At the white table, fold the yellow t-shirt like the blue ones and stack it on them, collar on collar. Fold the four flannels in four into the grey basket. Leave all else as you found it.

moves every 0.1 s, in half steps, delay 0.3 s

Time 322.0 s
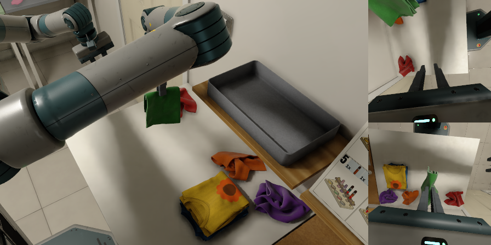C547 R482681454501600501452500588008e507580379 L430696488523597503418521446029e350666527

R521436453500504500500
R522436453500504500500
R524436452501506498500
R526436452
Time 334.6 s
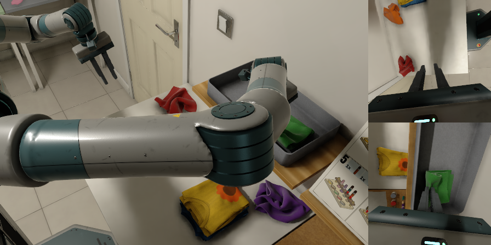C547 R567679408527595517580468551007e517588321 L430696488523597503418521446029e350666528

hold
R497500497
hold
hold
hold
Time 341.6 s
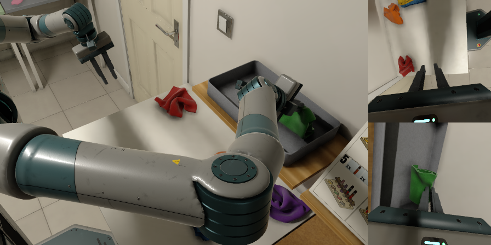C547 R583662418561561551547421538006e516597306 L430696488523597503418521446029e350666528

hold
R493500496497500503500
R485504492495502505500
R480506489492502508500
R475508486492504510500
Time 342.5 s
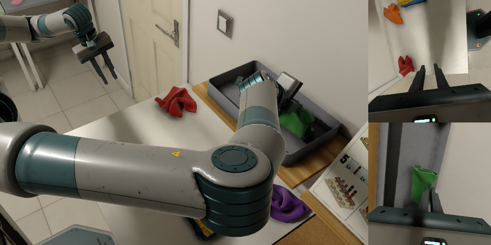C547 R581663417559566546552425541006e516595307 L430696488523597503418521446029e350666528

R468516480489500513500e500484506
R468518480489500513500e498482509
R470518479488500516500e499484511
R470518481486500516500
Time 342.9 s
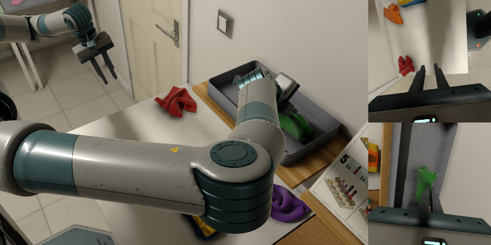C547 R576666413553574542558433546006e516592307 L430696488523597503418521446029e350666527

R473520483486500518500
R473522483486500518500
R475522486486500518500
R478520487486500518500
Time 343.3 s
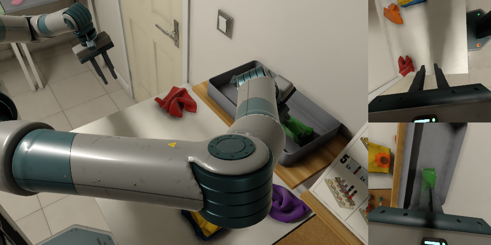C547 R571670410546581536564442550006e515590308 L430696488523597503418521446029e350666528

R482518488486500516500
R485518490486500516500
R485518492488500516500
R488516495490500515500
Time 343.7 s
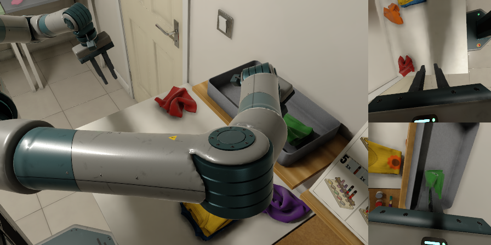C547 R568673408537588529569453554006e516589311 L430696488523597503418521446029e350666528

R490512494489500513500
R491510496490500511500
R493508496490500509500
R493508498494500508500
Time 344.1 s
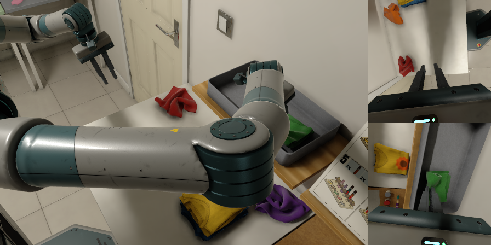C547 R567676407530593523573462557006e517589314 L430696488523597503418521446029e350666528

R495504497495500505500
hold
hold
hold
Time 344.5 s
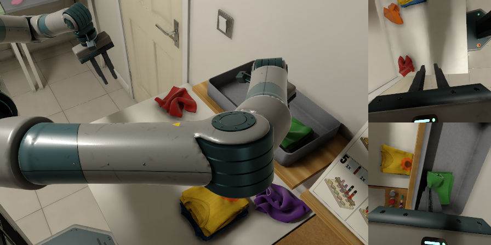C547 R566678407526595520574467558006e517589317 L430696488523597503418521446029e350666528

hold
R498502499494500508500
R499504498490500515514
R500504500488500518511e507500550
R498502501490500515500
hold
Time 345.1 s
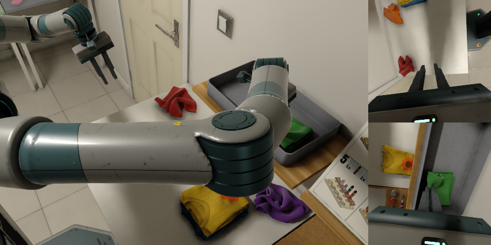C547 R566678407522596518575471559020e518589320 L430696488523597503418521446029e350666528

hold
hold
R498494499
R498488499498500501500
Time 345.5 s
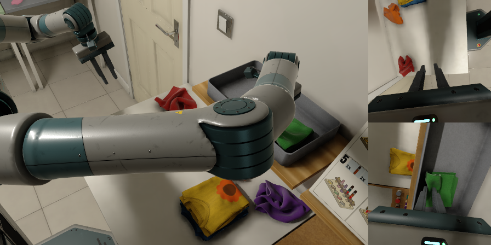C547 R566679407516598513577479560017e518589324 L430696488523597503418521446029e350666527

R498480499497502503500
R496470499
R492462500499504502500
R491456505500504500500
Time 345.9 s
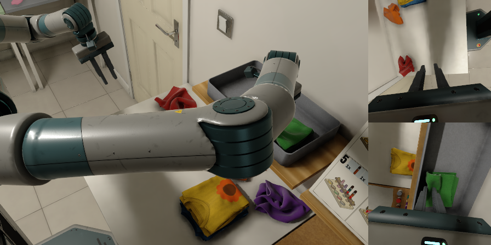C547 R566678407516598513577480560017e518588325 L430696488523597503418521446029e350666528

R490452511500506500500
R493452520500506500500
R495456526500506500500
R496470522
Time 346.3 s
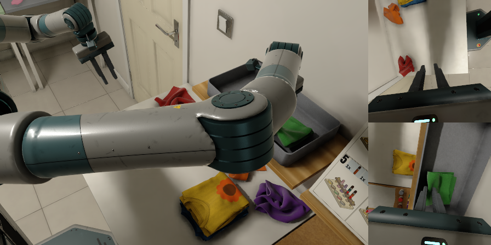C547 R565672407515598512579481559017e517585325 L430696488523597503418521446029e350666528

hold
hold
R497496497
hold
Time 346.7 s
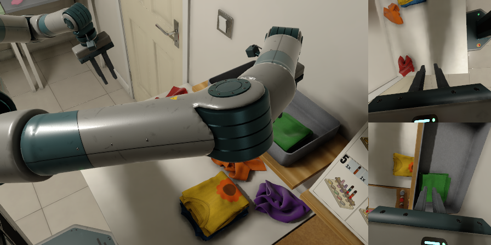C547 R565666411515598511580481556017e517583329 L430696488523597503418521446029e350666527

hold
hold
R486484493502500501505 L507498502502506501500e516492504
R472468487507502502503 L516496506505512505500e528482511
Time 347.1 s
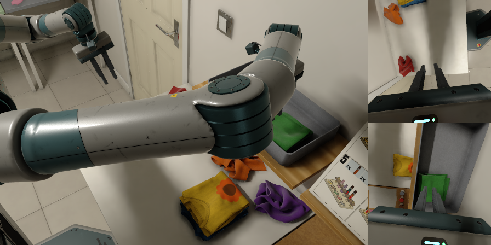C547 R565665411515598511580481556017e517583328 L430696488523597503418521446029e350666528

R457452480509502504500 L527494509508516506500e540468518
R449448479512502505500 L532494510508520508505e545458521
R444450478512500507500 L537494513510522508500e547452522
R442456478515500508503 L539494514510524508497e551452519
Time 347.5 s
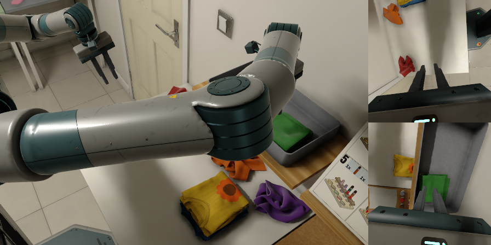C547 R561662410514598514581480555020e516581324 L433696489521598504415520451029e353664529

R441468481515500510500 L542494518511526510500e556460514
R440480483518500514500 L543494520511528510500e556460510
R436492484522498519500 L547494521513528511500e559456511
R434498485525496522500 L549496522513530511500e561448511
